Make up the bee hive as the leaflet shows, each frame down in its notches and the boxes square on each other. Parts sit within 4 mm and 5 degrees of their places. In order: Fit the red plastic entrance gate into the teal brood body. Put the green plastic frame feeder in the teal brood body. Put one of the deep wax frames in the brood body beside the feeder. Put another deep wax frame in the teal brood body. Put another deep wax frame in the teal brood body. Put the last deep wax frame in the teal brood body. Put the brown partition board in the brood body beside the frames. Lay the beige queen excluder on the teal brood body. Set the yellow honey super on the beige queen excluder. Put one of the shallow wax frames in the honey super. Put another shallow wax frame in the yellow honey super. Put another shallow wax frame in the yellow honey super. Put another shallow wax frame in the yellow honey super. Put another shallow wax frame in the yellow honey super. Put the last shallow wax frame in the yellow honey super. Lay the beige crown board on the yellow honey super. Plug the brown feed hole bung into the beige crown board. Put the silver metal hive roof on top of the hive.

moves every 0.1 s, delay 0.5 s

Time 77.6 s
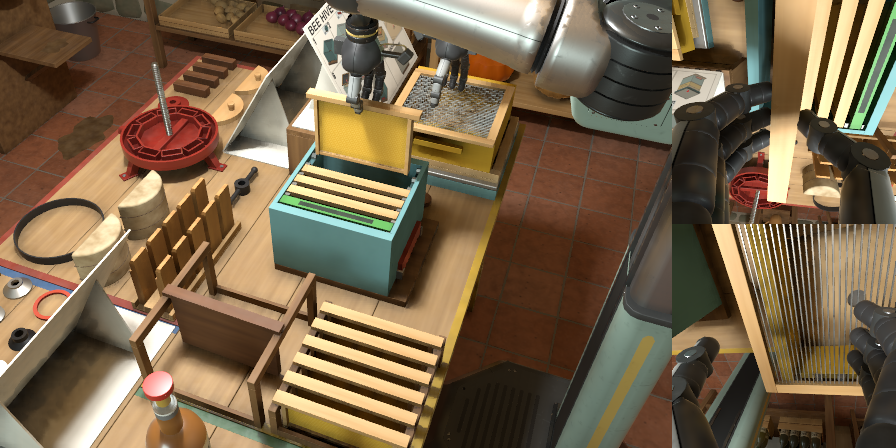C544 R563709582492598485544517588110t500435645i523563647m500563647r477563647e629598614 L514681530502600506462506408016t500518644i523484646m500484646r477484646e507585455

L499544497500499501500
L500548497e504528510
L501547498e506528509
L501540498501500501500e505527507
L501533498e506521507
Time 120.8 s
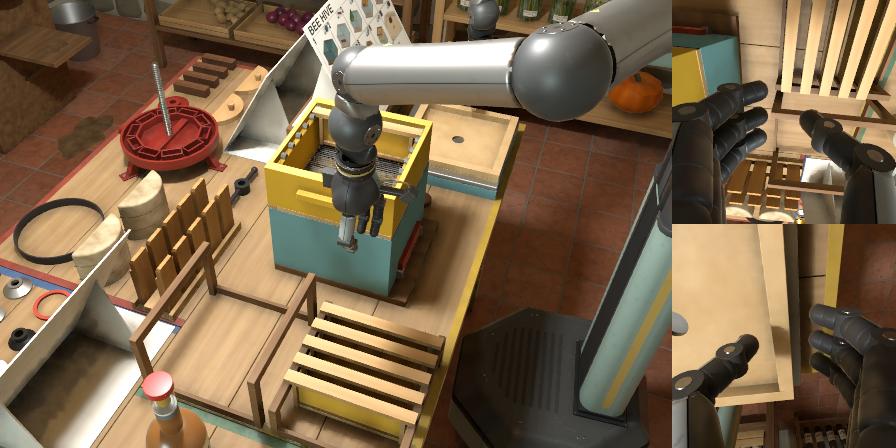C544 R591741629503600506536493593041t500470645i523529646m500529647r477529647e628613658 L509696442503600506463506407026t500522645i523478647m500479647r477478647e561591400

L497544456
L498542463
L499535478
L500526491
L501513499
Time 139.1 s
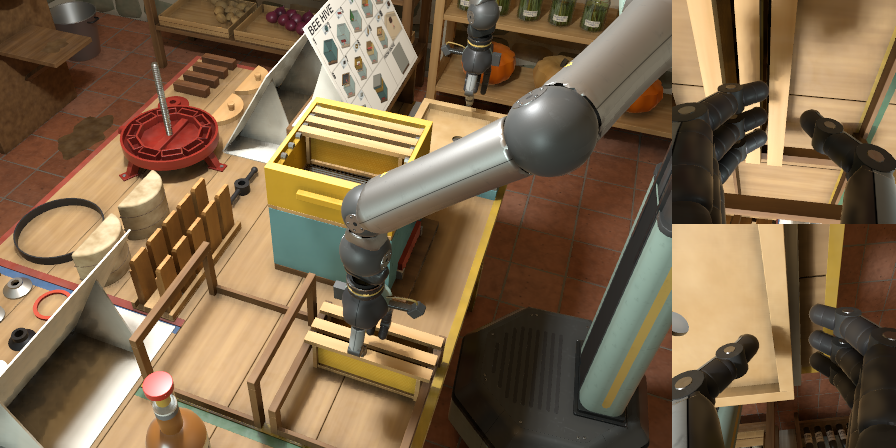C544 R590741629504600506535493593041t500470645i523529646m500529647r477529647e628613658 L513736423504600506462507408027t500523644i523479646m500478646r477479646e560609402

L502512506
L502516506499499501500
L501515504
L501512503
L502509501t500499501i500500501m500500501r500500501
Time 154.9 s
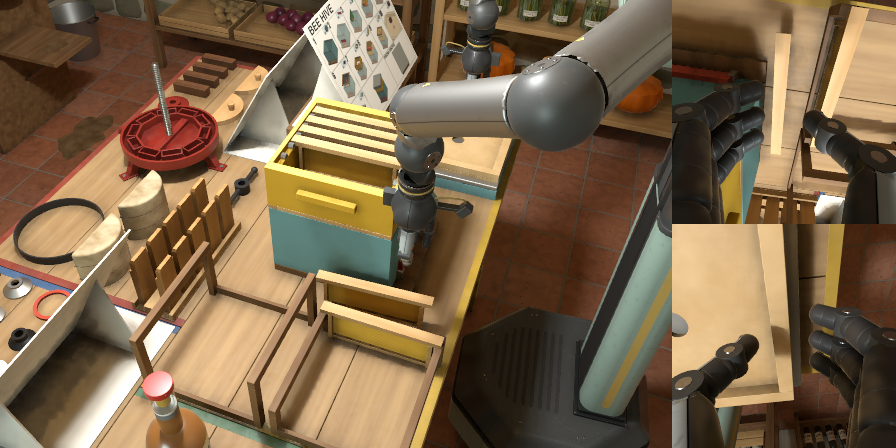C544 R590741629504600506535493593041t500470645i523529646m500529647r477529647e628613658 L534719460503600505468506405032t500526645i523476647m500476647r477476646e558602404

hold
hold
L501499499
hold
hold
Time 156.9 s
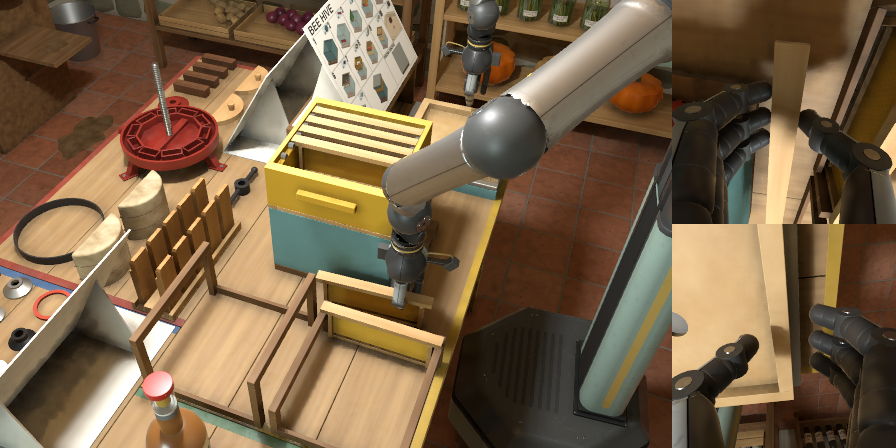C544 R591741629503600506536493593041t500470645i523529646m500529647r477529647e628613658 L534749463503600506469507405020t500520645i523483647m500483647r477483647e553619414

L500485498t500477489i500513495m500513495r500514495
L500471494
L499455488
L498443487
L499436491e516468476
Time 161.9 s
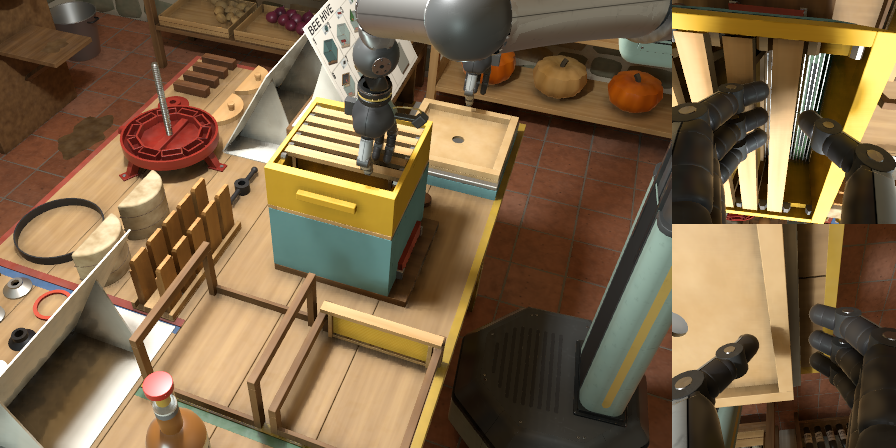C544 R590741629504600506535493593041t500470645i523529646m500529647r477529647e628613658 L518690497501600507463507407025t500521644i523479646m500479646r477479646e541586428

L505504437e533506461
L505513444e528508471
L504527454499501500500e519517481
L503543468e508524491
Re498501499 L501556479e498526501
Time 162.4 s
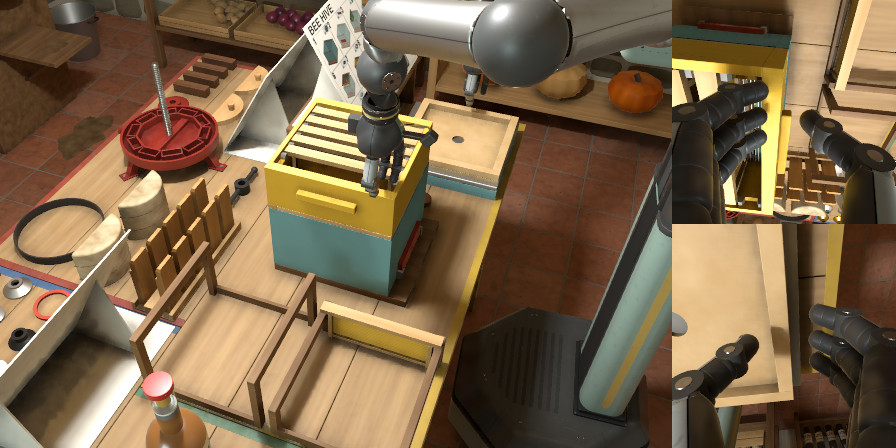C544 R590741629503600506535493593041t500470645i523529646m500529647r477529647e628613658 L520687468502600506463507407027t500523645i523479646m500478646r477479646e555586406

L501561486
L501560491
L501559494
L501549496e489526514
L502535498e493522511
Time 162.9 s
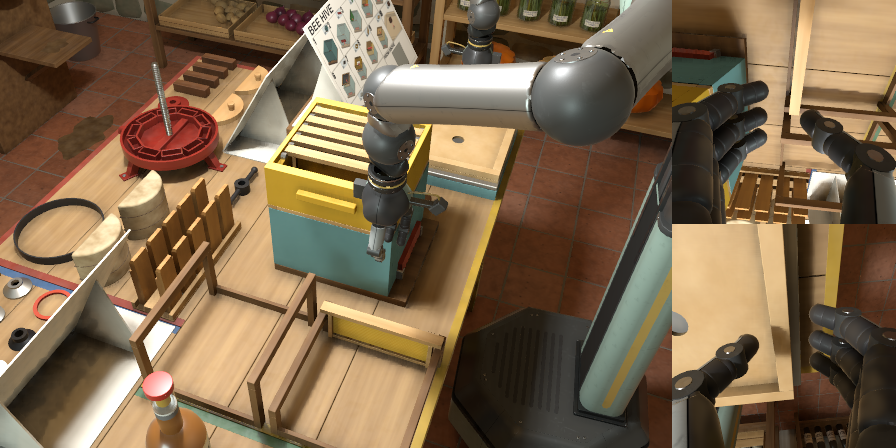C544 R591741629504600506536493593041t500470645i523529646m500529647r477529647e628613658 L521706446503600506462507408027t500523645i523479646m500478646r477479646e564596397

R501499500 L502521500
hold
hold
hold
L501499500
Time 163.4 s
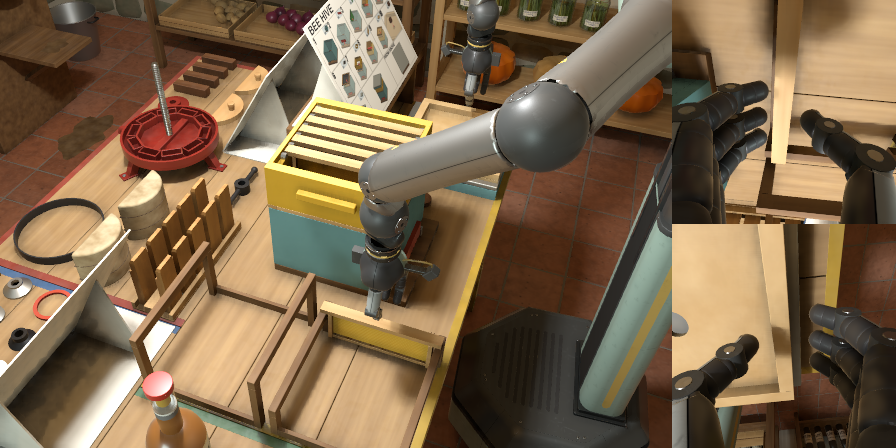C544 R590740629503600506536493593041t500470645i523529646m500529647r477529647e628613658 L521736443503600506462507408027t500523645i523479646m500478646r477479646e559608404

L501501500
L500507501
L500514503
L500516502
L501515501500499500500
L501512501
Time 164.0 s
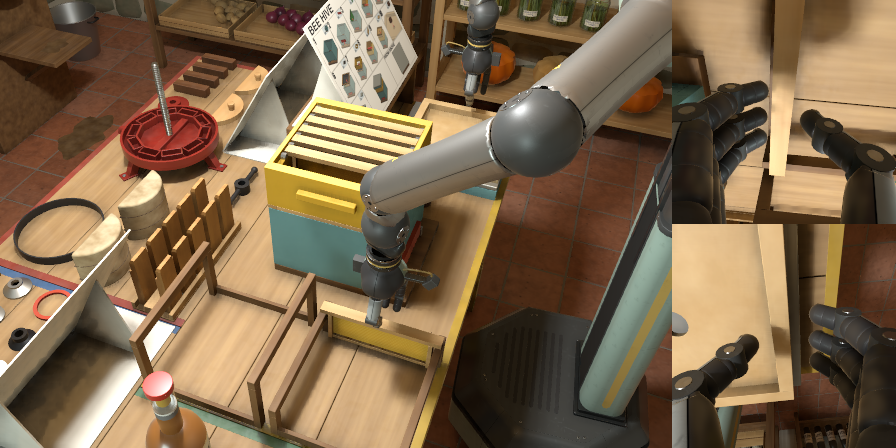C544 R590741629504600506536493593041t500470645i523529646m500529647r477529647e628613658 L521737443502600506462506408027t500523645i523479646m500478646r477479646e558610404

L501510500t500499500i500501500m500501500r500501500
L501505500t500495500i500504500m500504500r500504500
Lr500504500
L501500500t500495500i500504500m500504500r500504500
Lt500498500i500504500m500504500r500505500
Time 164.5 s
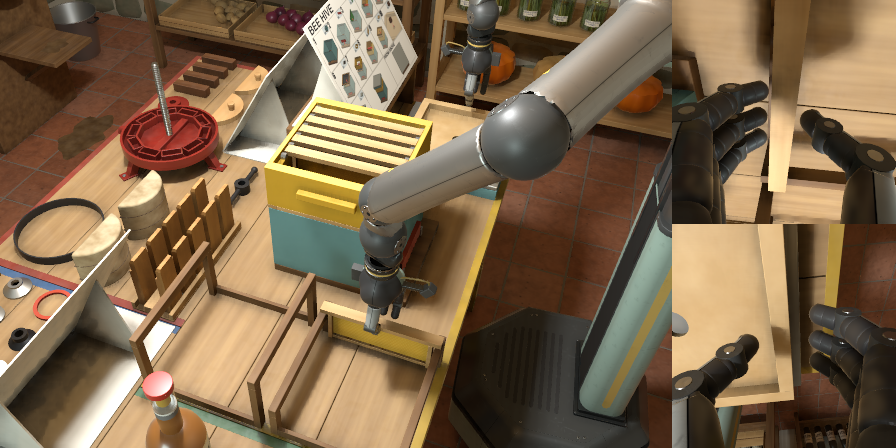C544 R590741629504600506535493593041t500470645i523529646m500529647r477529647e628613658 L521745444503600506463507407027t500523645i523479646m500478646r477479646e556615408

Lt500499500i500499500m500499500r500501500
Lt500490497i500504499m500503499r500504499
L501498499t500481492i500508497m500508497r500508497
L501491500t500477489i500512496m500511496r500512495
L501480500t500480490
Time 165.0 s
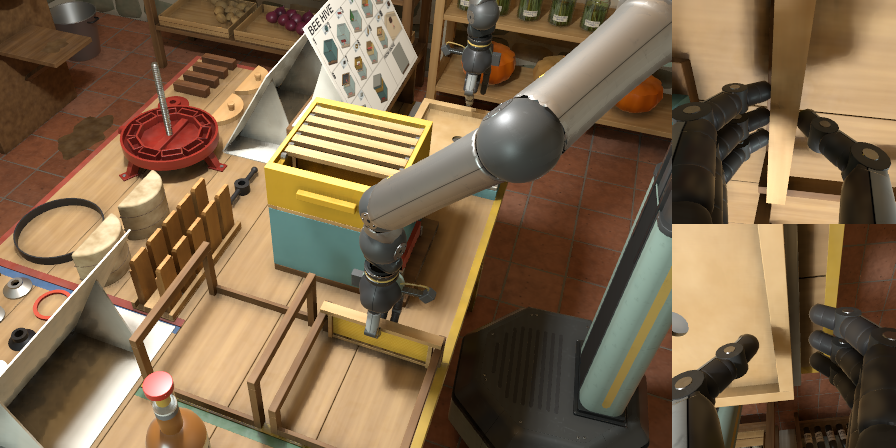C544 R590741629503600506536493593041t500470645i523529646m500529647r477529647e628613658 L521747444502600506463507407020t500520645i523482647m500482647r477483647e556616409

L501466500t500480491m500512496
L501453500i500512496r500512496
L501443502e511472483
L501438503e511473485
L498437508e508478490
L496438513e504480495
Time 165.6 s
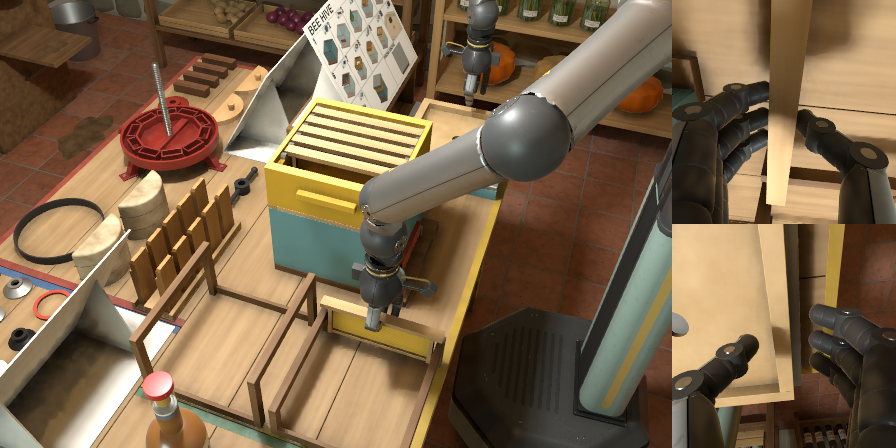C544 R590741629504600506535493593041t500470645i523529646m500529647r477529647e628613658 L521736444502600506463507407016t500517644i523482646m500482646r477483646e558611405

L494438517
L493439519
L493439521
L492443524e486473514
L488455533500500499500e478466524
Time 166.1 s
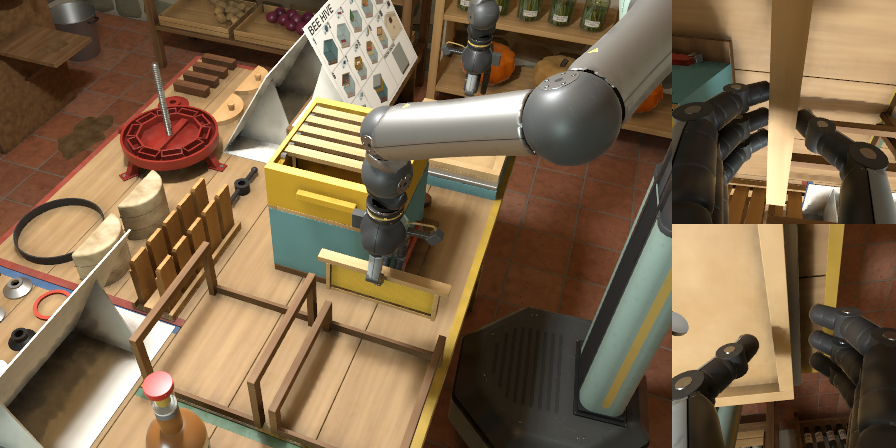C544 R590741629503600506536493593041t500470645i523529646m500529647r477529647e628613658 L520702448502600506463506407016t500517644i523483646m500483646r477483646e565597397

L484469542e471466536
L480484551e466474546
L478495556e465485552
L479499556
L481500551
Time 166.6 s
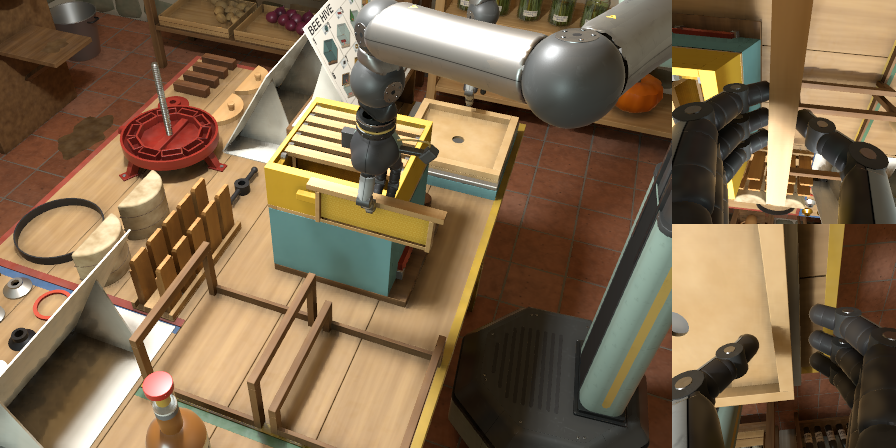C544 R591741629503600506535493593041t500470645i523529646m500529647r477529647e628613658 L515675460502600506463507407016t500517644i523483646m500483646r477483646e560585402

L486500540
L492499525
L496499511
hold
L501499499
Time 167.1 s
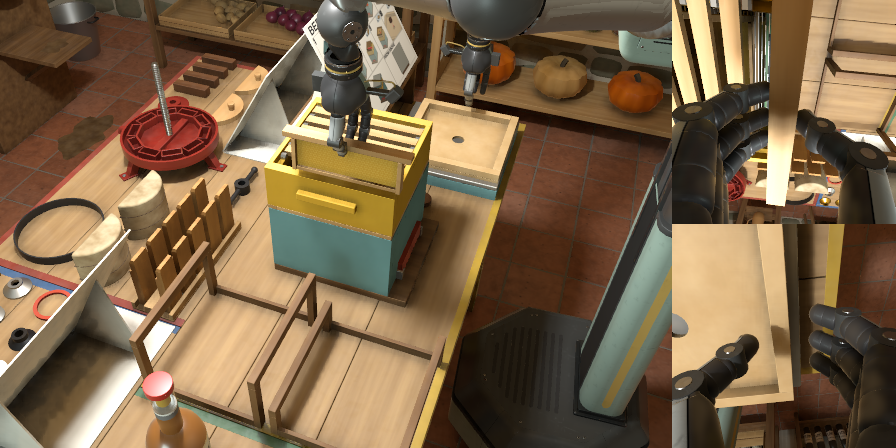C544 R590741629504600506535493593041t500470645i523529646m500529647r477529647e628613658 L502672492503600505463506407016t500517644i523483646m500483646r477483646e543577428

hold
L501501499t500481492m500511497
L500511499
L500522498
L501531497t500481492
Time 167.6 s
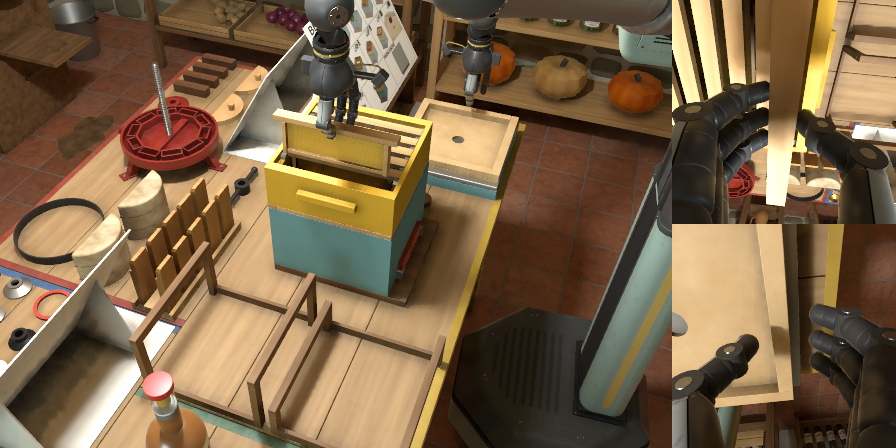C544 R591741629503600506536493593041t500470645i523529646m500529647r477529647e628613658 L500672496503600506463506407016t500517644i523483646m500483646r477483646e540577435

L500535497t500482492e496515504
L501529497m500510497r500511496
L501520499t500486494i500509497m500507497r500508497
L501516499t500495498i500503499m500503499r500503499
L501515499t500501500i500499500m500499500r500499500
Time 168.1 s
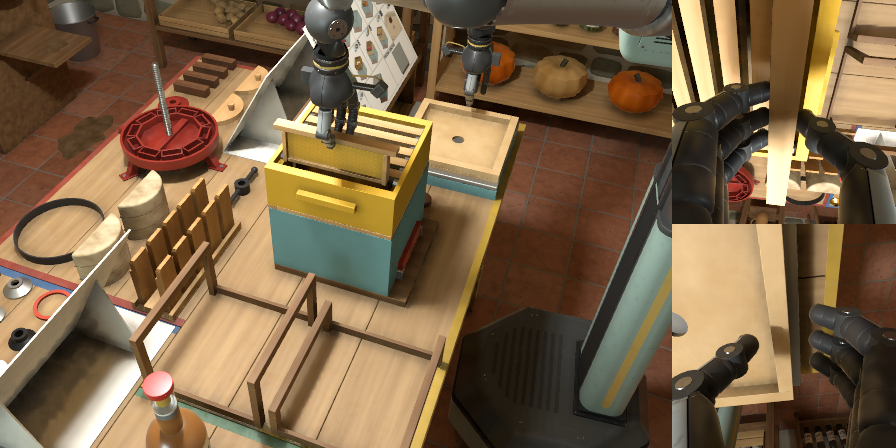C544 R591741629503600506536493593041t500470645i523529646m500529647r477529647e628613658 L500681496503600506463506407016t500517645i523483646m500483646r477483646e539582436

L501508499
Lt500502500
Li500500499m500500499r500500499
L501503497t500505501i500498500m500498500r500498500
Lm500498500
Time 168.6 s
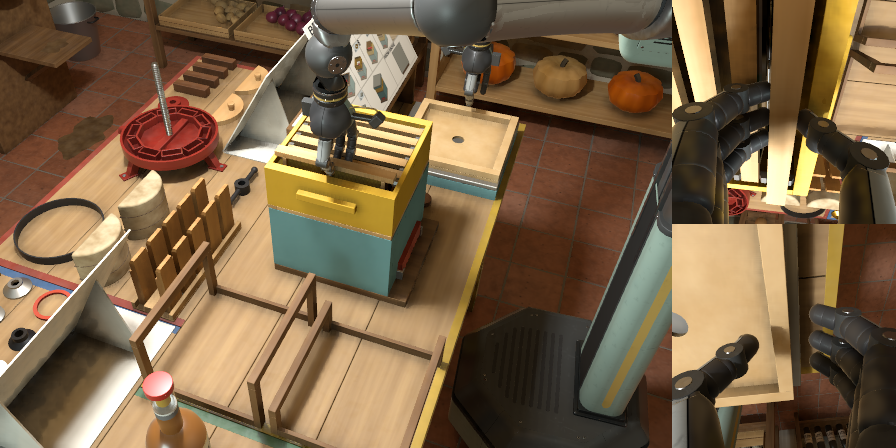C544 R591741629503600506536493593041t500470645i523529646m500529647r477529647e628613658 L499693496503600506463507407018t500517644i523481647m500482647r477482647e538588438

L501502498501500500500t500507502i500498500m500498500r500498500
Lt500508502i500499500m500499500r500499500
L501497497t500511502i500498500m500498500r500498500
L502487497t500517502i500494500m500495500r500495500
L505479502t500520502i500493500m500493500r500493500
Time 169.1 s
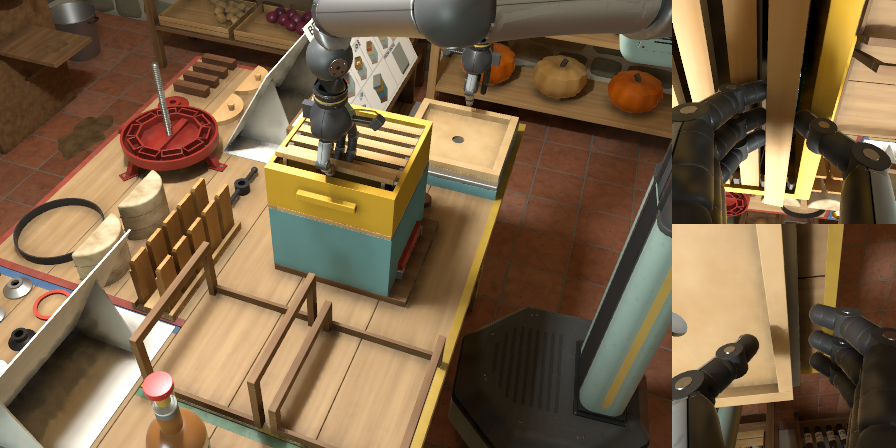C544 R591741629503600506536493593041t500470645i523529646m500529647r477529647e628613658 L499693496502600506463506407021t500517643i523479647m500479647r477479647e538588438

L512477510t500510501i500495500m500495500
L522483523t500501500r500497500
L533491536t500497500e495495519
L540498544e493497526
L542499547t500498500
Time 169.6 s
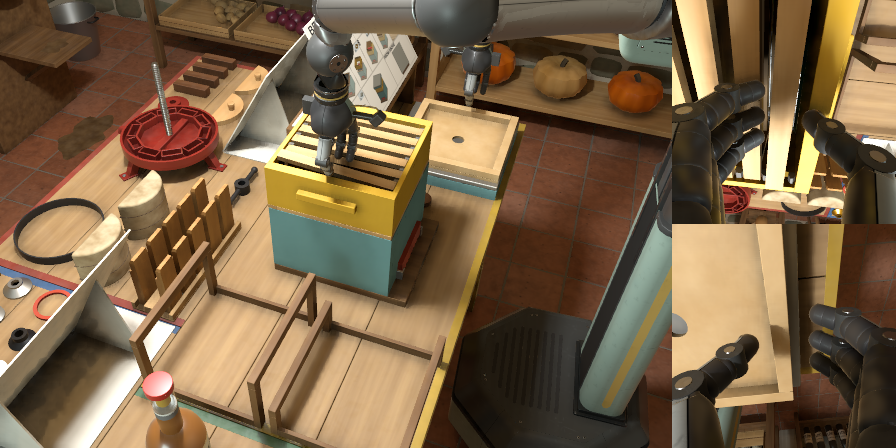C544 R590741629504600506535493593041t500470645i523529646m500529647r477529647e628613658 L500689497502600507463507407039t500531645i523473647m500474647r477474647e538586436

L543499548
L543500546
L543500546
L544499546e498502548
L544499547500500500500
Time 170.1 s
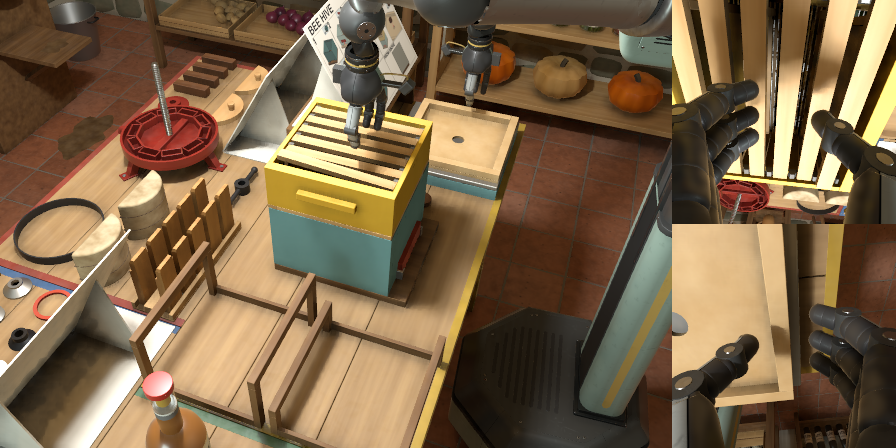C544 R590741629503600506536493593041t500470645i523529646m500529647r477529647e628613658 L518684516502600506463507407043t500532645i523471647m500471647r477471647e536583446

L543499547
L542502545
L542505544
L537515539e514512550
L531531531
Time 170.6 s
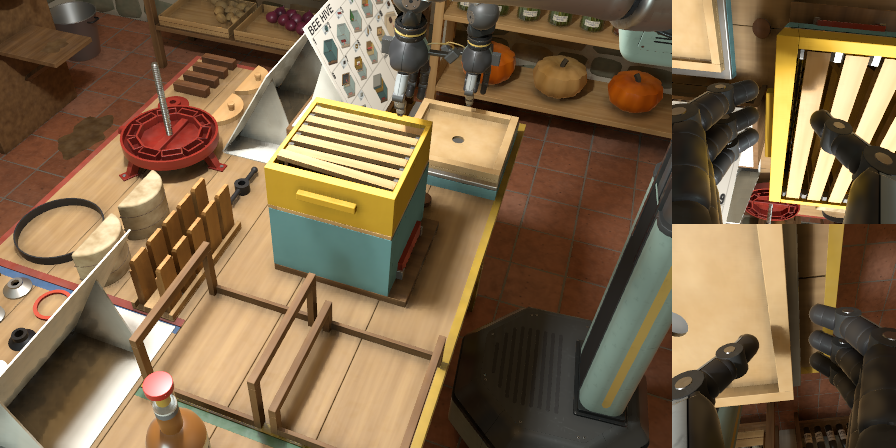C544 R590741629503600506536493593041t500470645i523529646m500529647r477529647e628613658 L541684543502600506463506407042t500532645i523471647m500471647r477471647e534585470

L521545521
L513556513
L507560507500500500500
L507562506e515539518
L507562506e517538516
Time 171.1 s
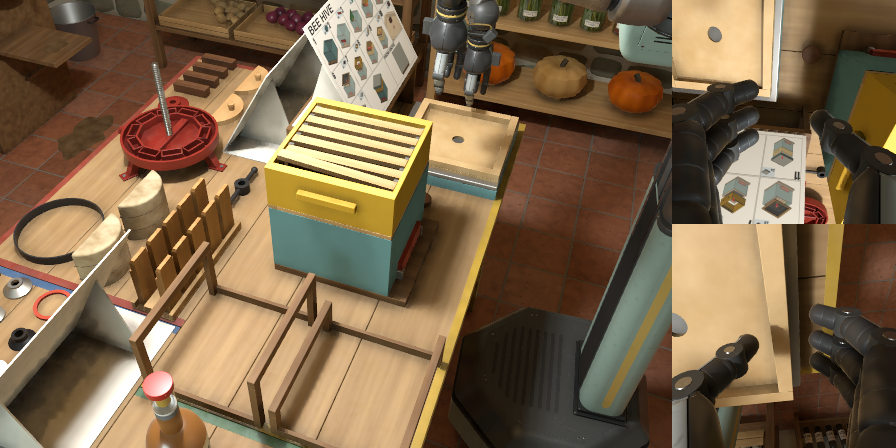C544 R591741629503600506535494593041t500470645i523529646m500529647r477529647e628613658 L562692565502600505463506407042t500531645i523471647m500471647r477471647e540592496

L507558505e518543511
L505549503e517542505
L502535500e514532501
L501520498e509521500
L501508498
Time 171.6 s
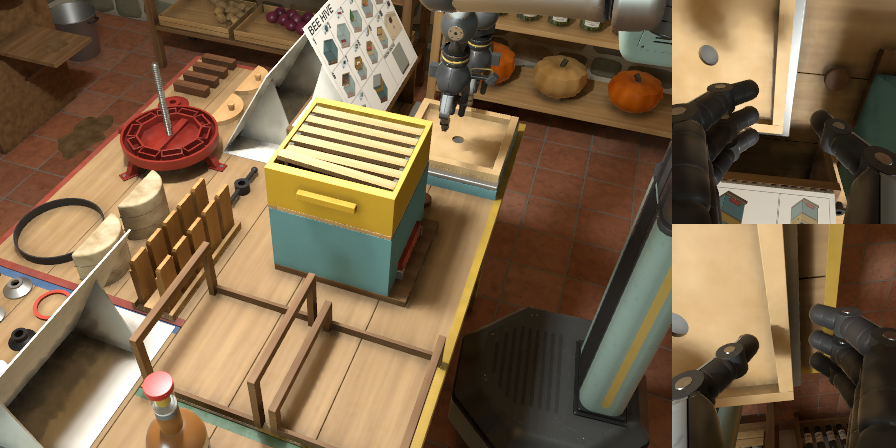C544 R590741629503600506535493593041t500470645i523529646m500529647r477529647e628613658 L567725572503600505463506407042t500531645i523471647m500471647r477471647e547613507

L500501498
hold
hold
hold
hold
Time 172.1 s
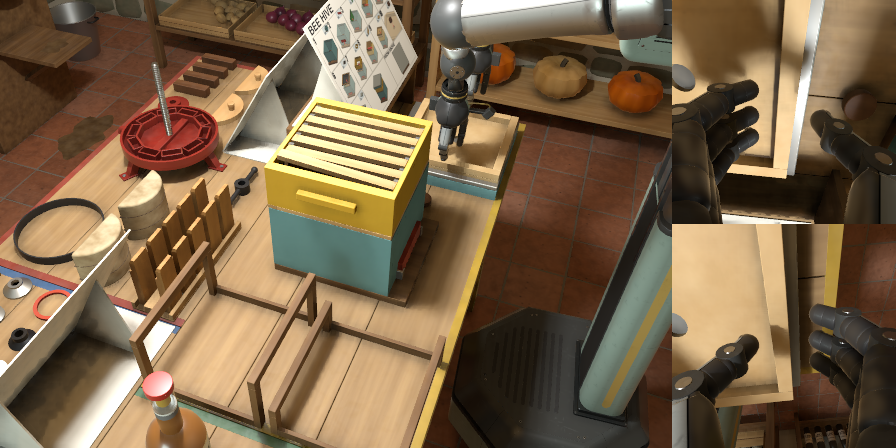C544 R590741629503600506535493593041t500470645i523529646m500529647r477529647e628613658 L568742573502600505463506407042t500531645i523471647m500471647r477471647e553628509

L500499498
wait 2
L501499498
hold
L500497499t500501500i500499500m500498500r500499500
L499488499t500504500i500495500m500495500r500495500
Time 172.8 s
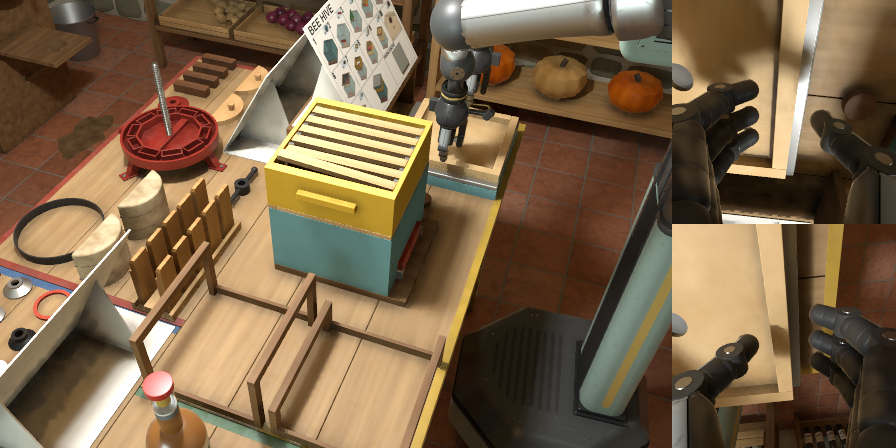C544 R590741629503600506536493593041t500470645i523529646m500529647r477529647e628613658 L568742573502600506463506407042t500531645i523471647m500471647r477471647e553628508

L498475498t500507500i500492500m500492500r500492500
L495458498t500510500i500489500m500490500r500489500
L493445497t500510500i500490500m500490500r500490500e483466491
L492437497e484461492
L491433497e486461491
L492433497e489459492
L491434496e492450493
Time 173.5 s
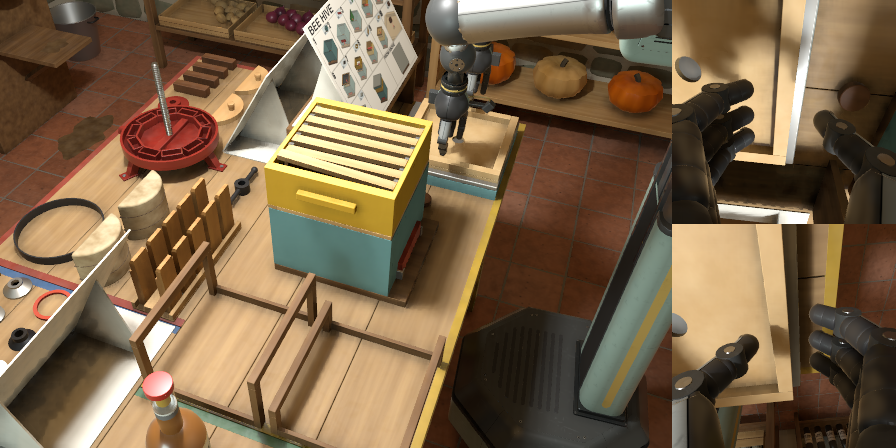C544 R590741629503600506536493593041t500470645i523529646m500529647r477529647e628613658 L567731573502600506463506407055t500537645i523464647m500464647r477464647e549622506

L486441491e494445491
L480452484e494451483
L469468472e491467470
L460485462e488485460
L454496455e489493457
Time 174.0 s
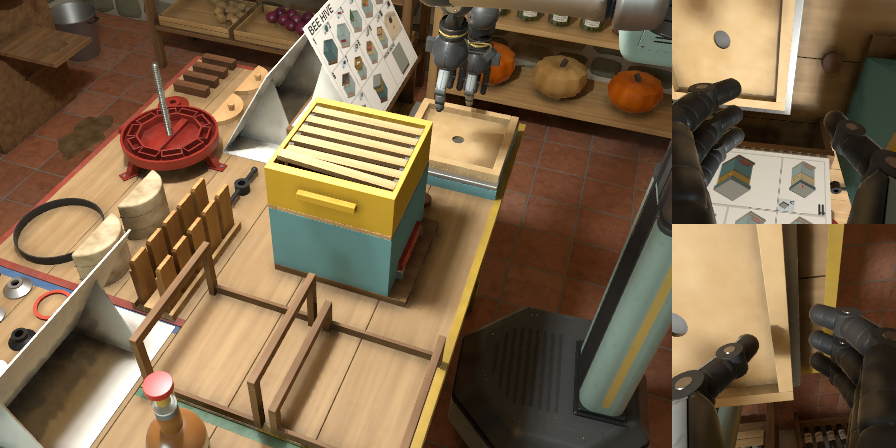C544 R590741629503600506535493593041t500470645i523529646m500529647r477529647e628613658 L561696571502600506463506407068t500544645i523458647m500458647r477458647e541599500

L452500453
L454502454
L452501453501500500500
L453501454
L453500453e501496469
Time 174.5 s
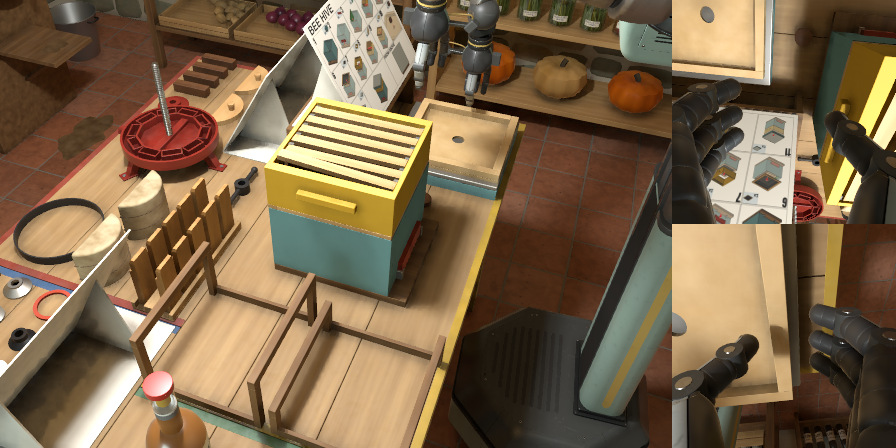C544 R590741629503600506535493593041t500470645i523529646m500529647r477529647e628613658 L540682553502600506463506407069t500544645i523458647m500458647r477458647e536583482

L453501452e501500475
L453501453e501505477
L454503454
L457504457
L463504463
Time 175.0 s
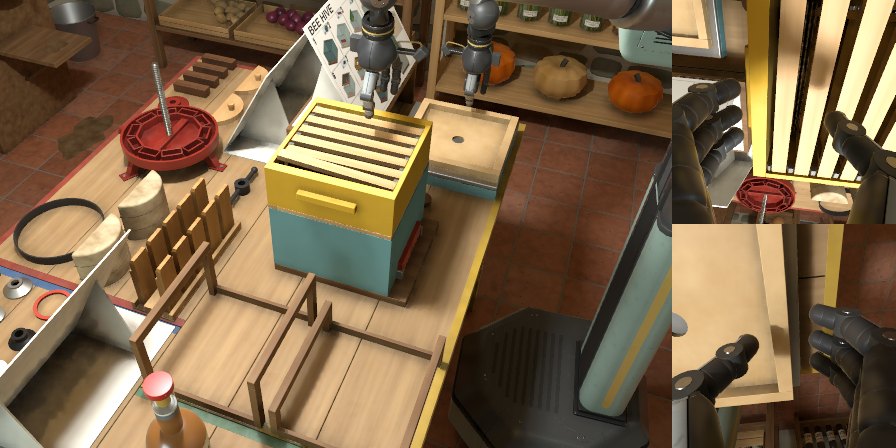C544 R591741629503600506536493593041t500470645i523529646m500529647r477529647e628613658 L513683528503600507463507407069t500544645i523458647m500458647r477458647e534582459

L468506467
L476506475
L482504481
L491502490
hold
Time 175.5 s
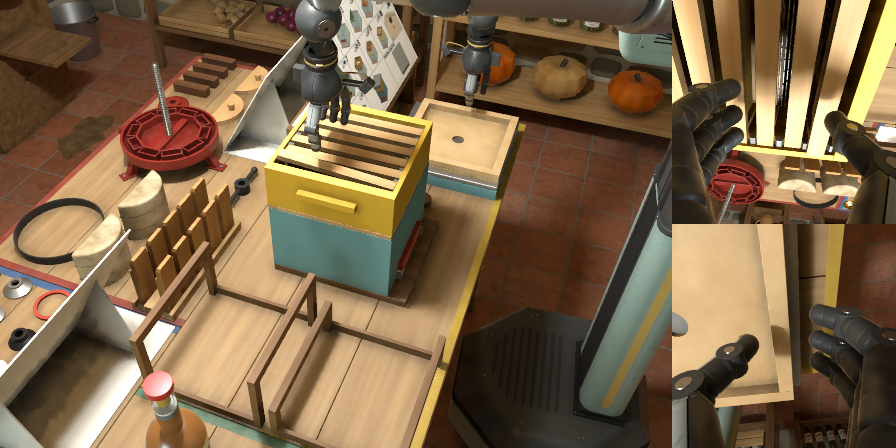C544 R590741629504600506535493593041t500470645i523529646m500529647r477529647e628613658 L491685507503600507463507407069t500544645i523458647m500458647r477458647e535584449

hold
hold
L501499499
hold
L501503499
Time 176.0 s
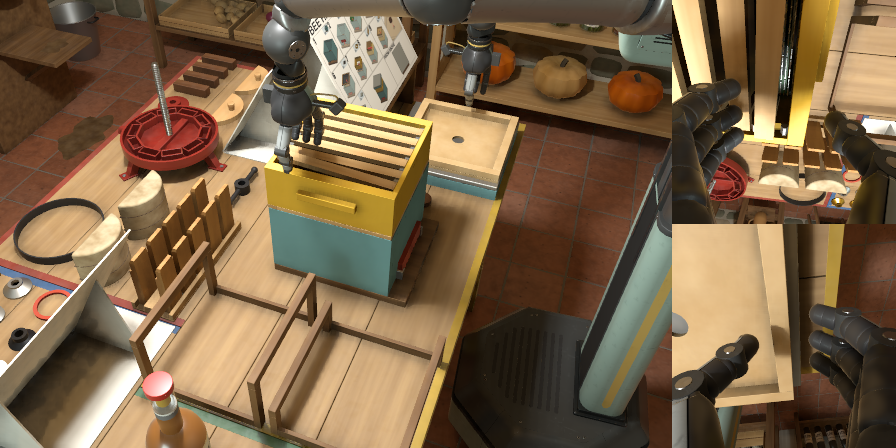C544 R590741629503600506535493593041t500470645i523529646m500529647r477529647e628613658 L482687498503600507463507407069t500544645i523458647m500458647r477458647e535586449

L501510499
L500514499
L500514499
L500512499
L500507498
L501504497
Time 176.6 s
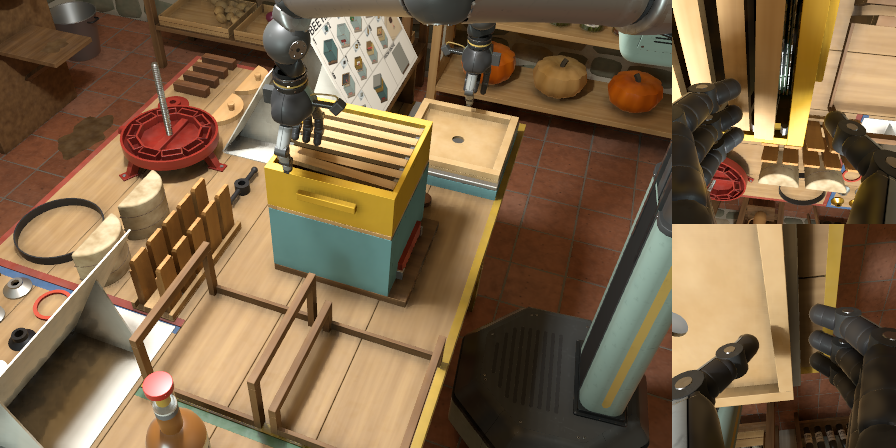C544 R590741629503600506536493593041t500470645i523529646m500529647r477529647e628613658 L483688499503600506463507407069t500544645i523458647m500458647r477458647e535587450

L501502496
L500502495
L500502494
hold
L501500497
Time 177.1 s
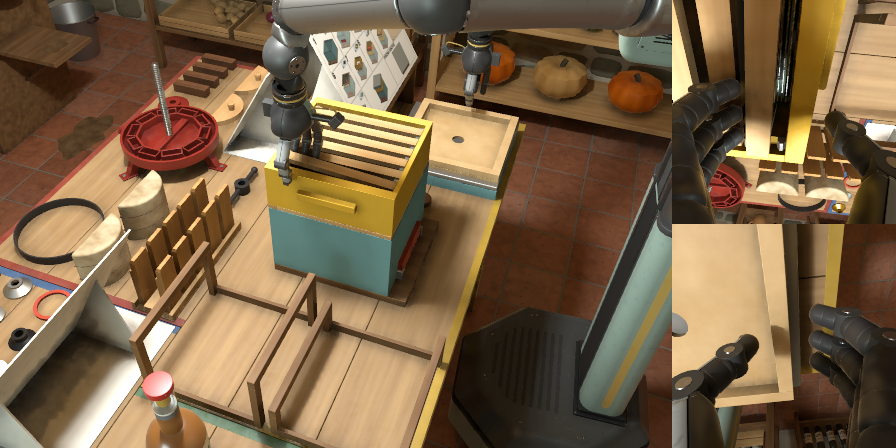C544 R590741629503600506535493593041t500470645i523529646m500529647r477529647e628613658 L482694498503600506463507407069t500544645i523458647m500458647r477458647e534591451

L502495498e500495504
L502489500i500502500
L503484502
L505483501
L504486500
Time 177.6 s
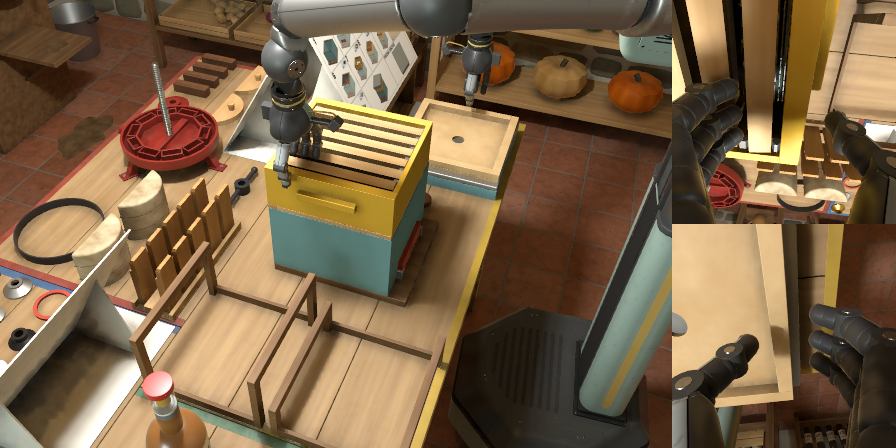C544 R591741629503600506536493593041t500470645i523529646m500529647r477529647e628613658 L481695497503600507463508407069t500544645i523455647m500457647r477457647e534591450

hold
hold
hold
hold
hold
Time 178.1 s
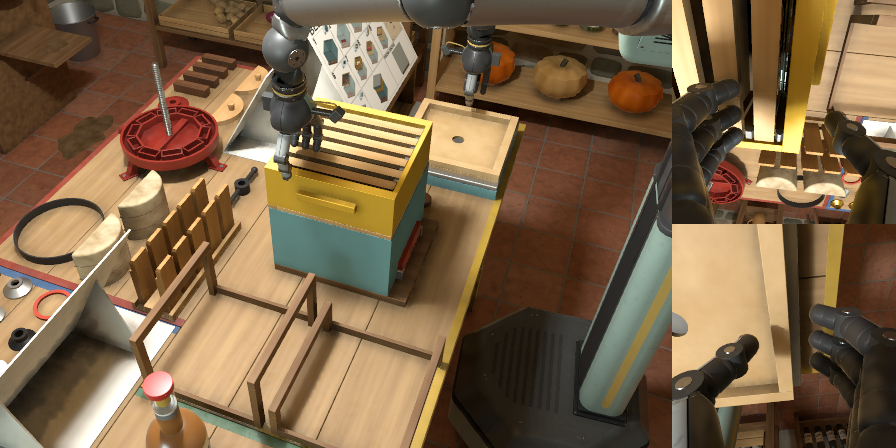C544 R590741629503600506535493593041t500470645i523529646m500529647r477529647e628613658 L482688498502600506463507407069t500544645i523457647m500457647r477457647e535586449

L502499500
hold
hold
L502500499
hold
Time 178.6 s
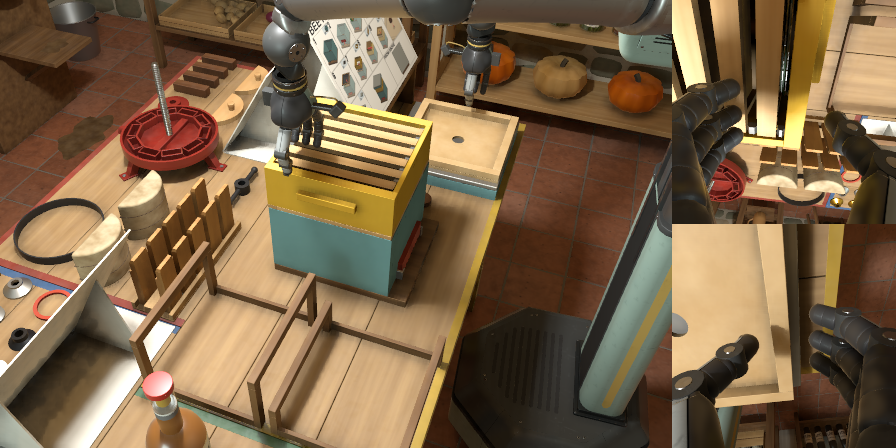C544 R590741629503600506535493593041t500470645i523529646m500529647r477529647e628613658 L482688498503600506463507407069t500544645i523457647m500457647r477457647e535586449

L502498499t500499500i500502500m500502500r500502500
L505493502t500495500i500505500m500505500r500505500
L510488507t500492500i500508500m500508500r500508500
L521491517t500489500i500510500m500510500r500510500
L533496527t500498499i500501500m500501500r500501500
L543499535t500489498i500506499m500506499r500506499e499498508
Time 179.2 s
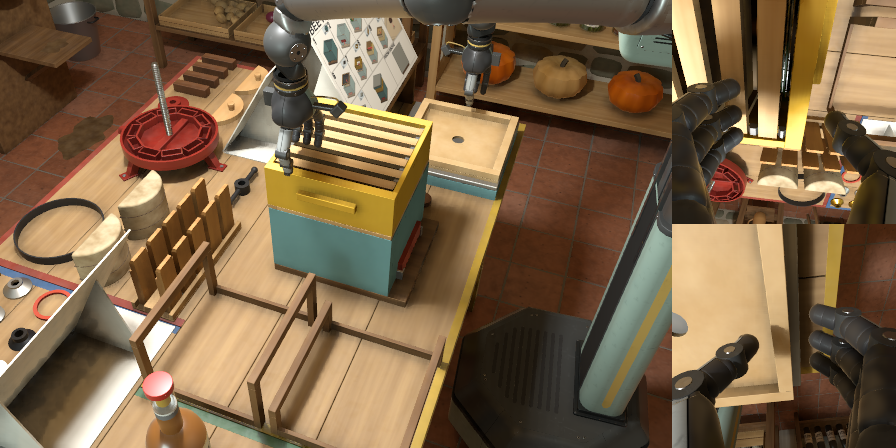C544 R590741629503600506536493593041t500470645i523529646m500529647r477529647e628613658 L483688498503600506463507407069t500544645i523458647m500457647r477457647e535586449

L547500540t500498500i500502500m500503500r500503500
L549499542t500496500i500505500m500505500r500505500
L550500542t500494499i500503500m500503500r500503500
L548500540t500484497i500508499m500507499r500508499
L549500541t500500501i500501500m500501500r500501500e498501533
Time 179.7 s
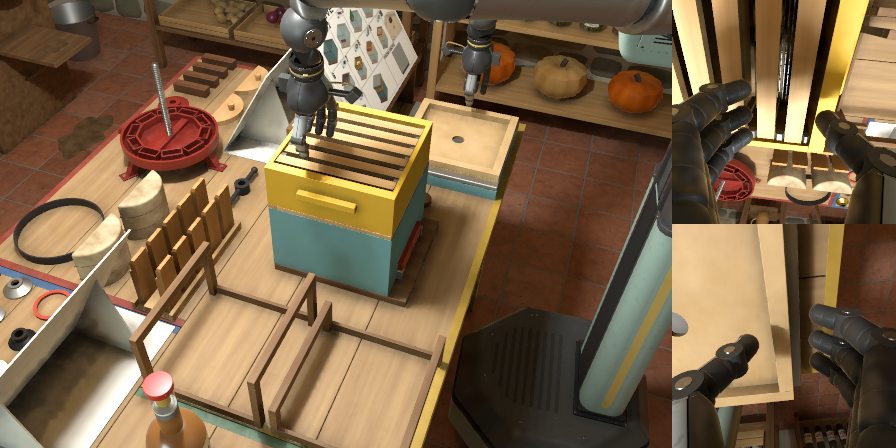C544 R590741629504600506535493593041t500470645i523529646m500529647r477529647e628613658 L494684507502600506463507407053t500536645i523465647m500465647r477465647e535584449

L549499541t500504501
L549499541500501500500
L550500542r500499500
L549500541
L548502539e508505545
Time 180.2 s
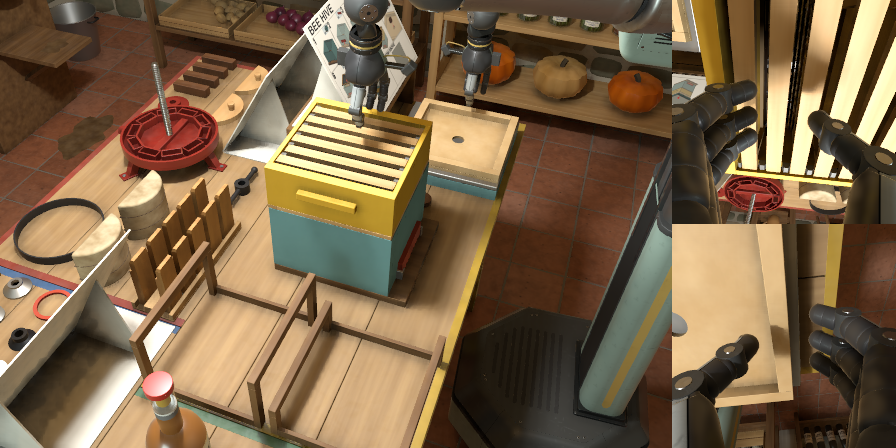C544 R590741629503600506536493593041t500470645i523529646m500529647r477529647e628613658 L520685531502600506463507407034t500524644i523473646m500472646r477473646e534585461

L546508538e512507548
L539522532
L530537524
L519550515500500500500
L513559509
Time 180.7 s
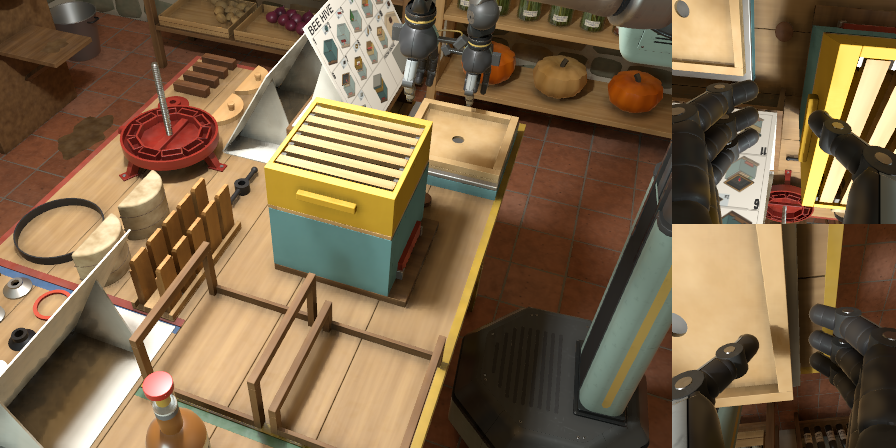C544 R591741629503600506536493593041t500470645i523529646m500529647r477529647e628613658 L547685554502600506462506408041t500530645i523471646m500471646r477471647e536587484

L510563506e513541517
L508561505e515538516
L508559505
L508555504e519545508
L505542502e516538502
